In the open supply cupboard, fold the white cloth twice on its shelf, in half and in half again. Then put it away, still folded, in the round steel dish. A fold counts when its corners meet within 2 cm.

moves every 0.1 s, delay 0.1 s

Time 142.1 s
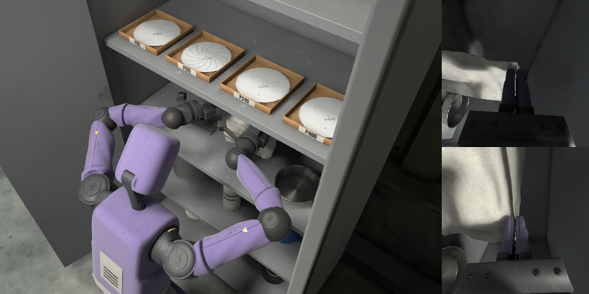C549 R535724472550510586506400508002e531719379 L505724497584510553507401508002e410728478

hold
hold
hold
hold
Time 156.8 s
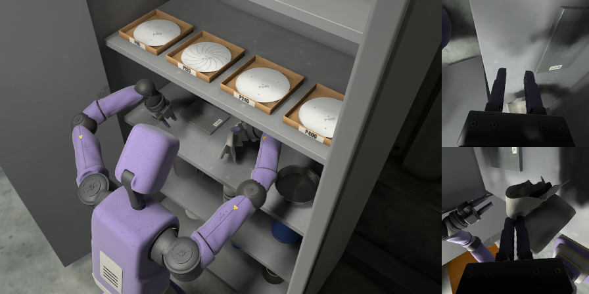C549 R511749485441562552551578463003e520732409 L458762508534593512562468572024e394732475

R498500496
hold
hold
R498500497
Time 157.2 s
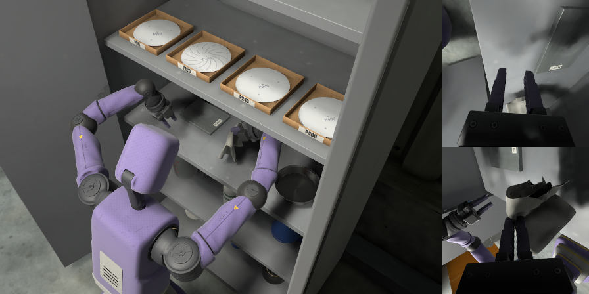C549 R511749485441562552551578463003e520732408 L458762508534593512562468572024e394732475

hold
hold
hold
hold
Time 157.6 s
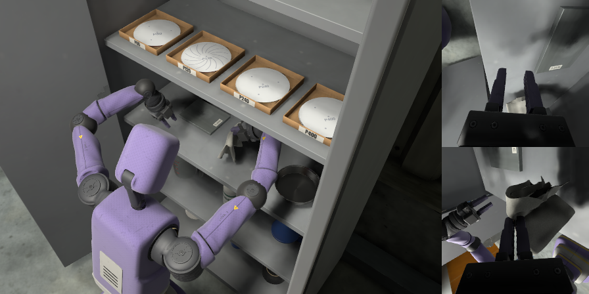C549 R511749485441562552551578463003e520732408 L458762508534593512562468572024e394732475

hold
hold
hold
hold
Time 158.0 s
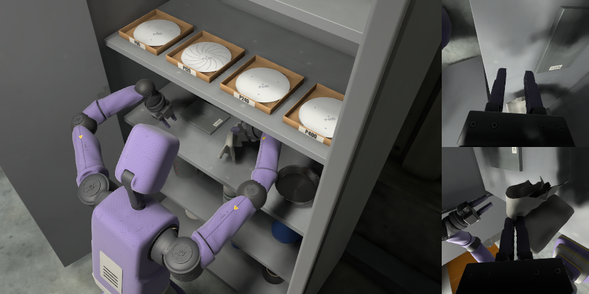C549 R511749485441562552551578463003e520732408 L458762508534593512562468572024e394732475

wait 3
R498499497
R495500500501500500500
R491500503
R489501504
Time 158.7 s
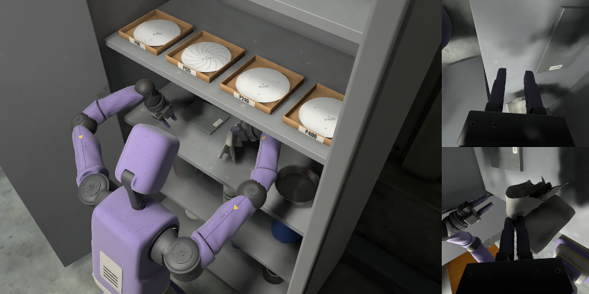C549 R511749486441562552551578464003e520732409 L458762508534593512562468572024e394732475

R489501504501500499500
R490500504
R492501502
R501506495500501499500
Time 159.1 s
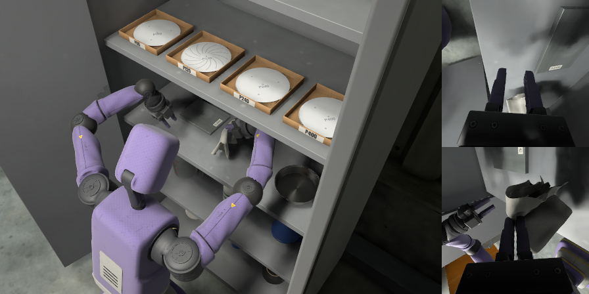C549 R506749489442562552551578464003e517732411 L458762508534593512562468572024e394732475

R511510487498501497500
R516512483497500496500
R516513483497500496500
R515512483497501494500e508498492
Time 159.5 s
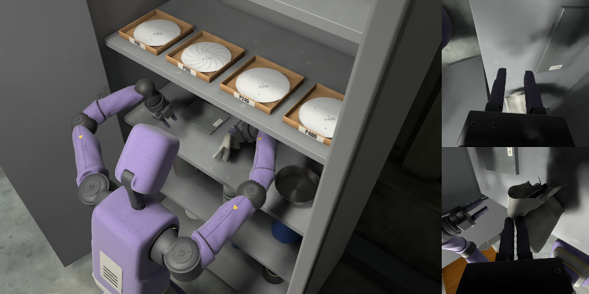C549 R510753486445566551554575462003e520733408 L458762508534593512562468572024e394732475

R515512483496501492500
R515512483496501491500
R515513484496501491500
R515514484495500491500
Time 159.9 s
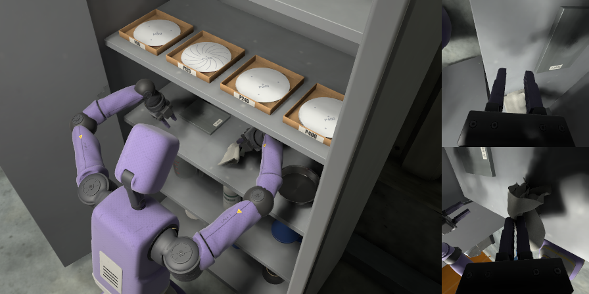C549 R517759480453574548561566457003e525732403 L458762508535593512562468572024e394732475

R514515485494500490500
R513516486493500490500
R513515486493500490500
R512514486494501490500
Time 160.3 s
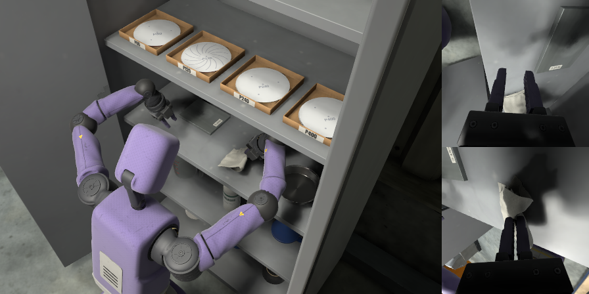C549 R524766474465584541570553452003e527732400 L458762508535593512562468572024e394732475

R512513487494501491500
R511512488494500492500
R510512489495500492500
R510511489496500493500
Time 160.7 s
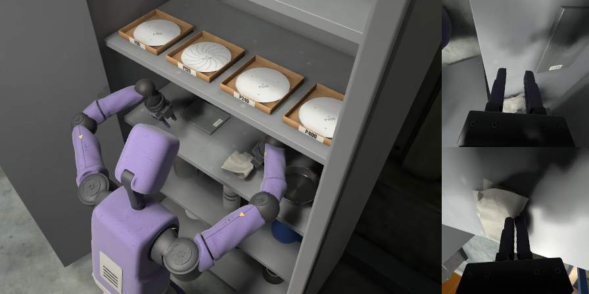C549 R529772469477592533576538447003e528731398 L458762508534593512562468572024e394732475

R509509490496500494500
R504505493
hold
hold
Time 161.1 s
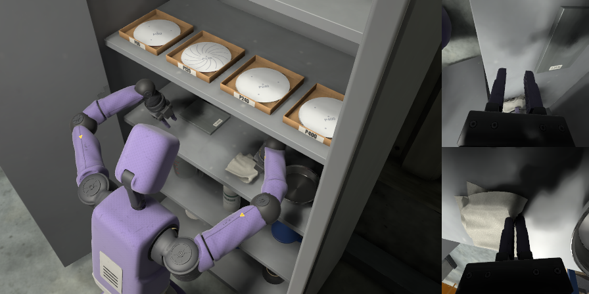C549 R533776466485595528578529445003e528731397 L458762508534593512562468572024e394732475

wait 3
R500499499
hold
R499499498500500499500
hold
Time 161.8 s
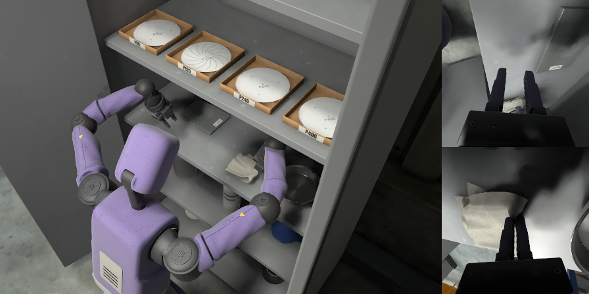C549 R533776467485595528579529445003e528731398 L458762508534593512562468572024e394732475

hold
R505500496499500498500
R510500493497500495500
R511500492496500493500
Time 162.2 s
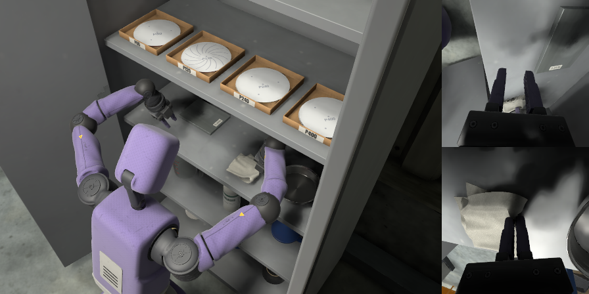C549 R535776466488596526579525445003e528731398 L458762508534593512562468572024e394732475

R511500492496500493500
R511500492496500493500
R510500493497500494500
R506500495
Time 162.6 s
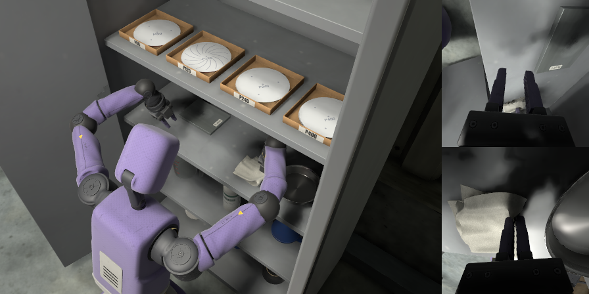C549 R540777463498598520581514444003e527730398 L458762508534593512562468572024e394732475

R502500497499500499500
hold
hold
L517499489506507498506
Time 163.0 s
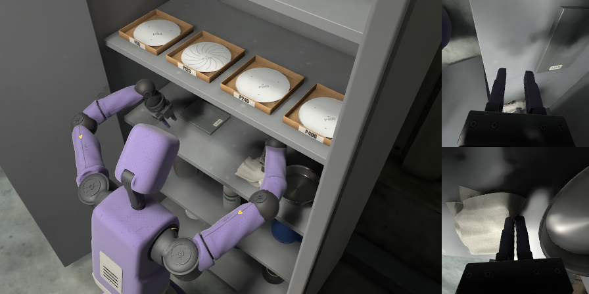C549 R541777463499598519582511443003e527730398 L458762508534593512562468572024e394732475

R499499497 L534498480511513496500
L541498477512514494500
L541499478511515494500e520498505
L541499479509515494500e523497505
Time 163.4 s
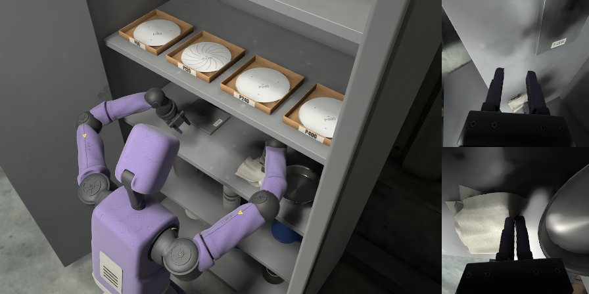C549 R541777462499598519582511443003e527730398 L472762501543588518571455554030e397731476

L541499480508515493500e525499505
L541499480507515494500e528498504
L541500481505514495500
L539502483504513494500
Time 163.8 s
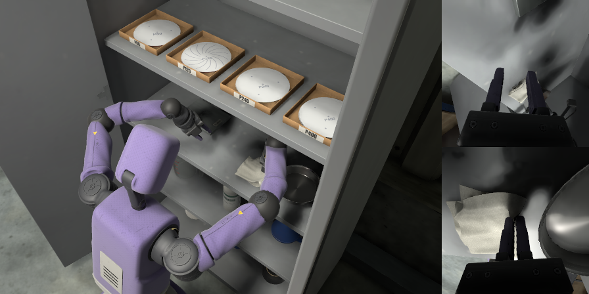C549 R541777463499598519582511443003e527730398 L490762492554583517576444532030e407730478

L537503484504512494500
L535505486503511495500
L534506487502511496500
L532506489502510496500
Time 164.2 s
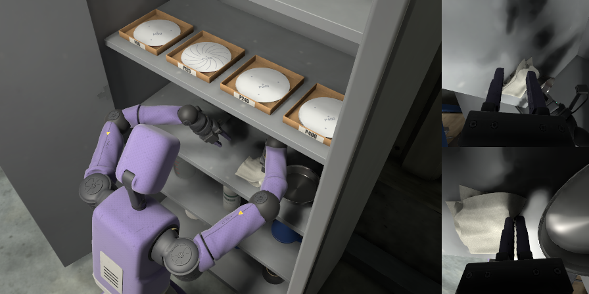C549 R541777463499598519582511443003e527730398 L507764486562578510576437516030e419732478

L529507490502509497500
L527507491502508497500
L527507491501507497500
L525506491501507498500
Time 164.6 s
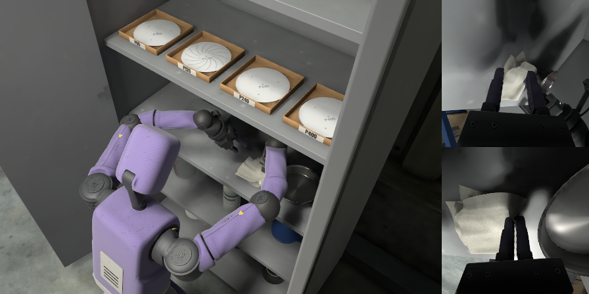C549 R541777462499598519582512443003e527730398 L520768483566575503575434504030e431735477

L522506492500506498500
L512503495500503499500
L503500498
hold
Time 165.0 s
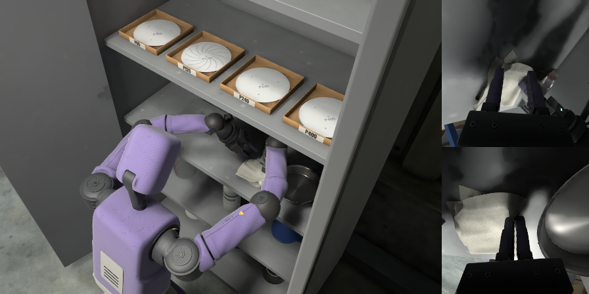C549 R541777462499598519582512443003e527730398 L528770480567575499575433499030e440738474

hold
L501503498500503499500
L503507498500505500500
L502509498500504500500e508506496
L501509498500504499500e507505497
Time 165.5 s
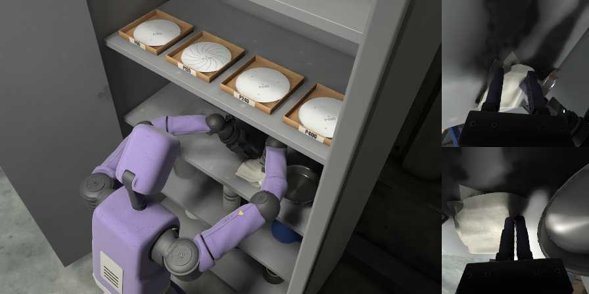C549 R541777462499598519582512443003e527730398 L529772480567574496574433496030e441740473

L499509498500503500500e505507497
L499507499500502500500
L498503499
L498503499
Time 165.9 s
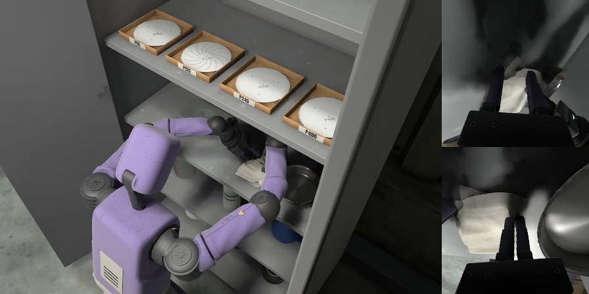C549 R541777462499598519582512443003e527729398 L530775480567574493574433492030e442741473

hold
hold
L497502497
L495501495
L493501493500499501500
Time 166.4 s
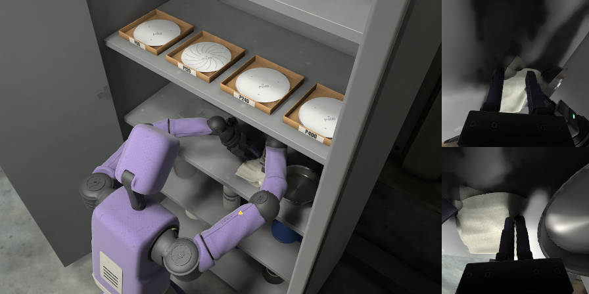C549 R541777462499598519582512443003e527730398 L529775480567574492573433492029e442741473

L493501493500497500500
L493501494501496500500
L493501495500495501500
L493501495500494501500
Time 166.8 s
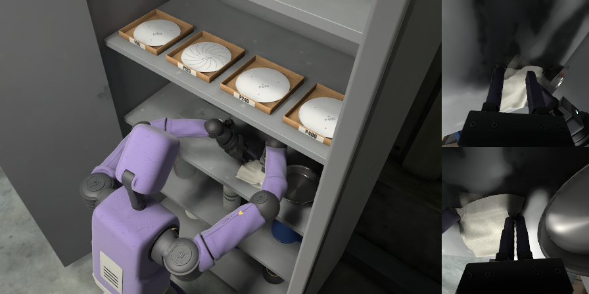C549 R541777462499598519582512443003e527730398 L527775477567574495574433494029e439740474

L493501495500494500500
L494501497500496500500
hold
hold
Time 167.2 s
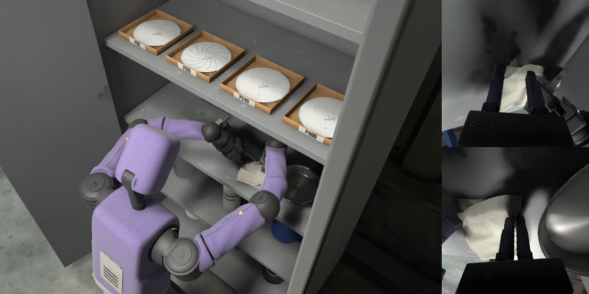C549 R541777462499598519582512444003e527730398 L525775476568574501574432500029e437739475

R498494500504499505500
R496488500508498511500
R495485500509497513500
R494485501509497514500
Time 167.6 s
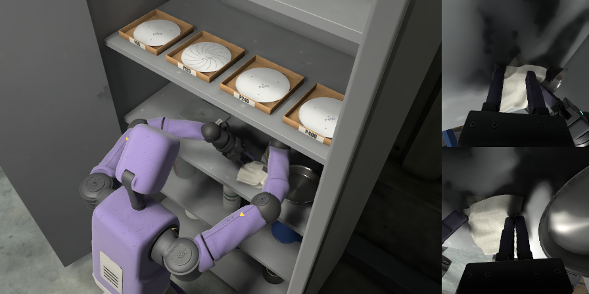C549 R541774463491596525581522446003e528730397 L525775476568574501574432500029e436739475

R494486502508498514500
R493487502508498513500
R492487503508498512500
R492488503507498511500
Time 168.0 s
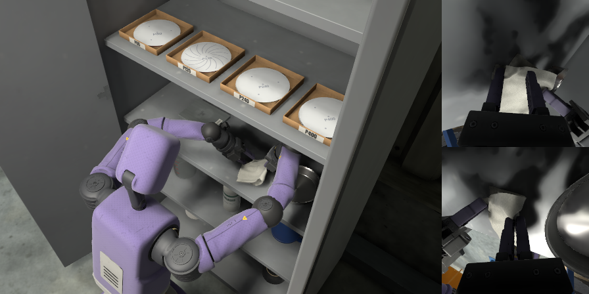C549 R539768464470588536576545453003e529732396 L525775476567574501574433500029e436739475

R490489504506499511500
R489488504505499511500
R490489504505499510500
R490491504505499509500
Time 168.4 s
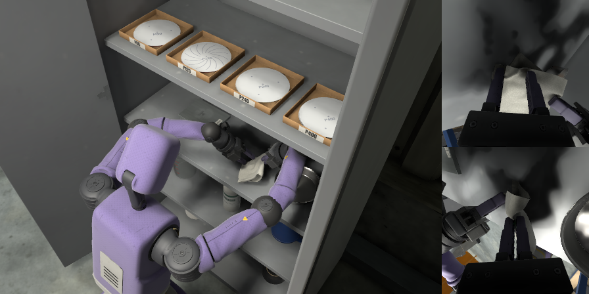C549 R536763467455578543568561460003e528733397 L525775476567574501574433500029e436739475

R492494501503499505500
hold
R497499498
hold
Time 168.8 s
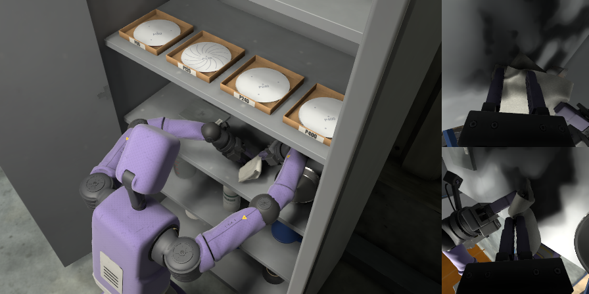C549 R534760468448572546563568464003e528734399 L525775476567574501574433500029e436739475

hold
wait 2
R496499498
R495499498
R496500497
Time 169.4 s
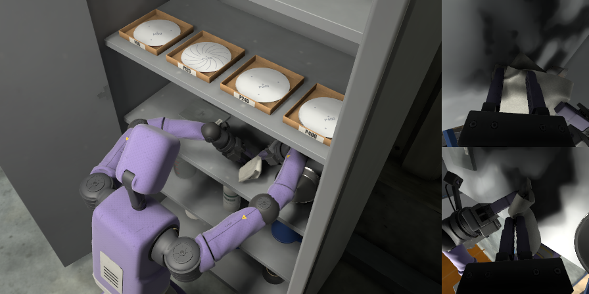C549 R534760468448572546563568464003e528734399 L525775476567574501574433500029e436739475

hold
hold
hold
L495498498
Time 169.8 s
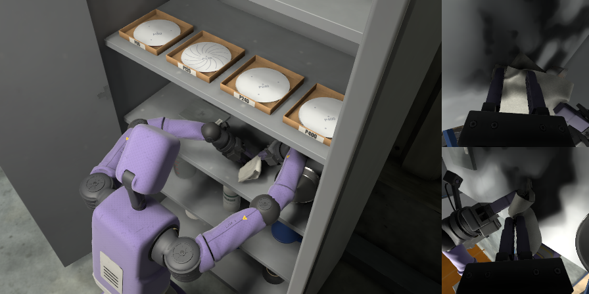C549 R533761468448572546563568464003e528734399 L525775476567574501574433500029e436739475

L492494498
R497499498 L491491499
R496498498501500501500 L491491499
R494493499502500503500 L490494502500500498500
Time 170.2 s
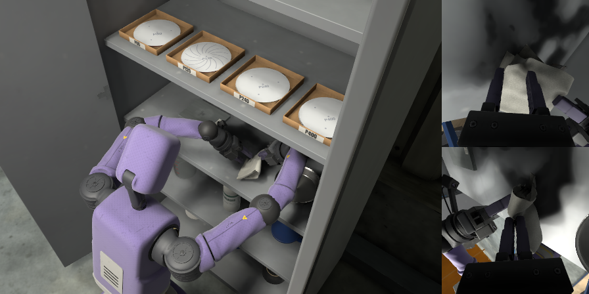C549 R533760468448572546563569464003e528734399 L522773476567574501574433500030e434738476

R493488500503500504500 L489496504500500496500
R492485500503499504500 L488497505500500496500
R492485499503499505500 L488498505500500496500
R493485499504500505500 L488498505500500496500
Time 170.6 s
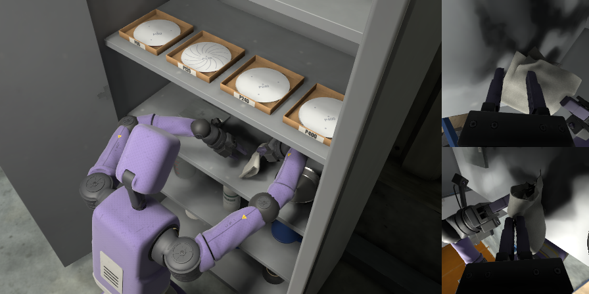C549 R532755469443567548559574467003e527733399 L518771478571570501570429501030e428738478

R494485498503500504500 L488498504500500495500e487503503
R494484498503499504500 L488498504500500495500e487501502
R495485498503499504500 L489497504500500496500e490502501
R495491497 L493498502e496505501
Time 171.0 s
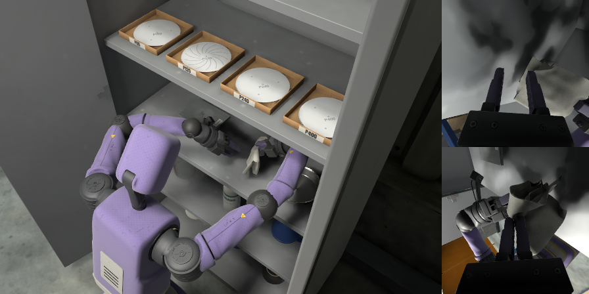C549 R530748470439560551554579472003e526732401 L513771481576565501565424501030e421739479

L498500500500500499500e501503500
Le503503500
hold
hold
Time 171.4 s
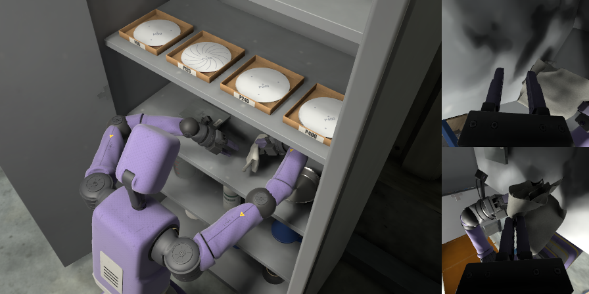C549 R530747470438559551553580472003e525731402 L512771481577564501564423501030e419739479

hold
hold
hold
R496501496
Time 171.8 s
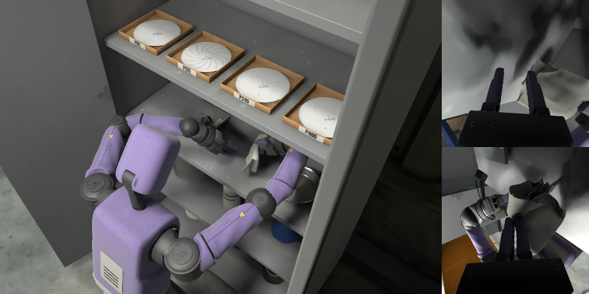C549 R530747470438559551553580472003e525731402 L512771482577564501564423501030e419739479

hold
R497500496
hold
hold
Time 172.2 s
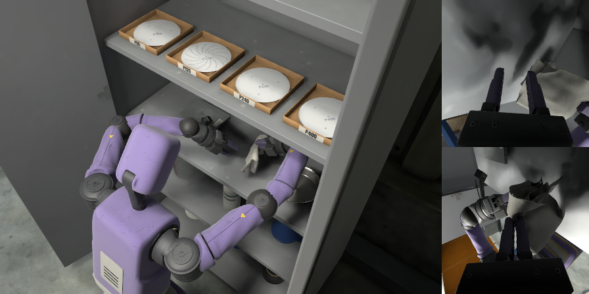C549 R530747470438559551553580472003e526731401 L512771482577564501564423501030e419739479

hold
R497500497505497496500 L497499499
R496500496510493491500 L495499499
R496500496512491490500 L495499499500500499500
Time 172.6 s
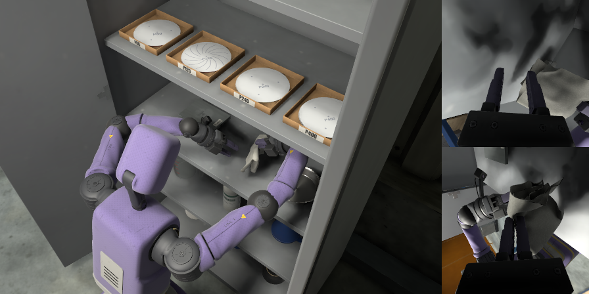C549 R530747470439560552558579478003e527732400 L512771482577564501564423501030e419739479

R497500497512491490500 L495499499
R497500497511492489500 L495500499500500499500
R497500497511492489500 L495500499
R497500497512492490500 L495500499500500499500
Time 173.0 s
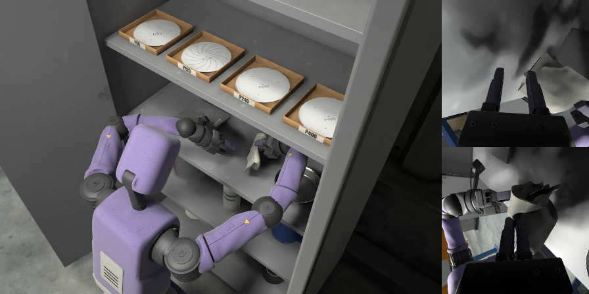C549 R529747469442560555572570500003e529733396 L510771482578563501563422501030e417740479

R497500497512492490500 L495499499
R496500497512491490500 L495499499500500499500
R496499498511491490500 L495499499
R497499498511492490500e501499500 L495500499501500499500
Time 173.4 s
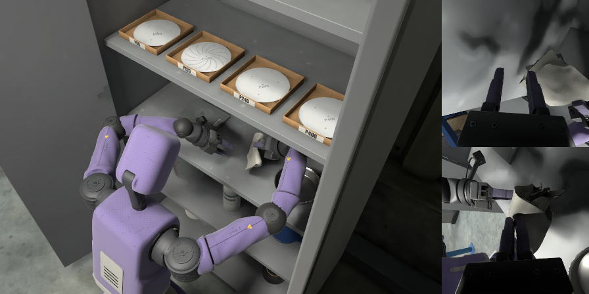C549 R529747469444559558580555522003e531734392 L508770482579562501562421501030e414740480

R496500498511493489500 L495500500
R496499498511494488500 L495499499500500499500
R496499499511495488500 L496499499
R495500499512497487500 L496499499500500499500
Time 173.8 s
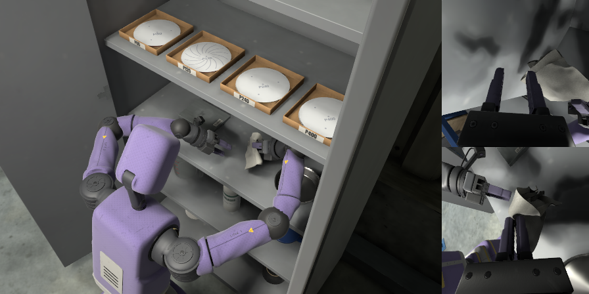C549 R528747469448559562585535538003e533734389 L506770482579561501561421500030e412741479

R495500499512499487500 L495499499
R495499499512500488500 L495500499500500499500
R494499500512500487500 L495500499
R493499500510499486500 L495499499500500499500
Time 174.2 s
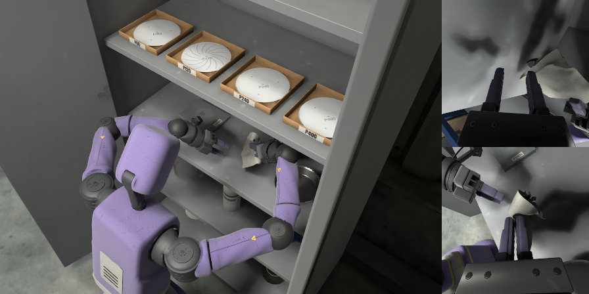C549 R526747469458556572589510544003e535736382 L505771482580560501560420500030e410741479

R492499499508499485500 L495499500
R492499499506499484500 L495500500500500499500
R493499499505499483500 L495500499
R494499500504499483500 L495499499
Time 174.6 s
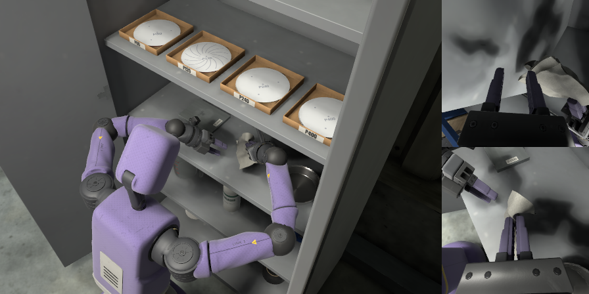C549 R523747469471556577588483545003e536735378 L503771483581558501558419501030e408741479

R494500499503499483500 L495499499500500499500
R494499499503498483500 L496499499
R495499499503498484500 L496499499
R496499499502499490500
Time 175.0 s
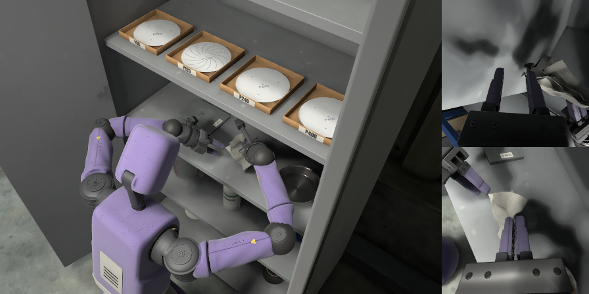C549 R521747470484558580579459545003e535733377 L501770483582558501558418501030e406742479

R498500499
hold
hold
hold
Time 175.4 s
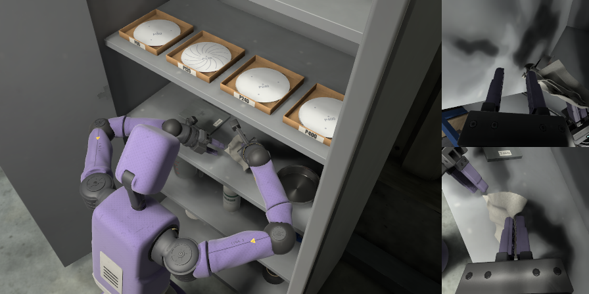C549 R520747470487558580576454545003e535732377 L501770483582558501558418501030e405742479

hold
R500499499
R501499500
hold
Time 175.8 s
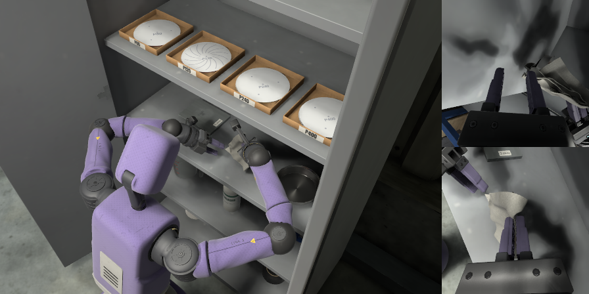C549 R520747470487558580576454545003e535732377 L501770483582558501558418501030e405742479

hold
R499499499
hold
hold
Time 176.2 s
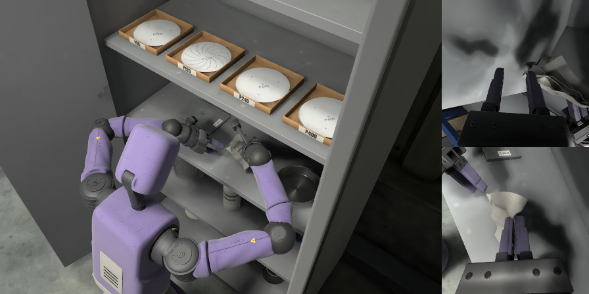C549 R521747470487558580576454545003e535732377 L501770483582558501558418501030e405742479

hold
hold
hold
hold
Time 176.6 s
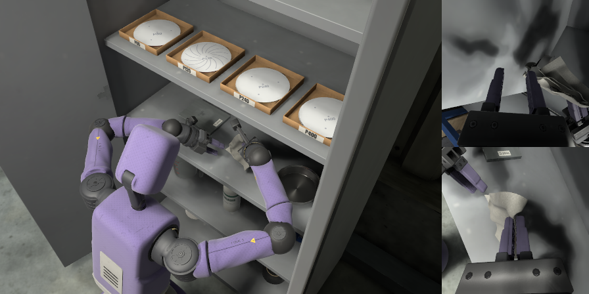C549 R521747470487558580576454545003e535732377 L501770483582558501558418501030e405742479

hold
hold
hold
hold
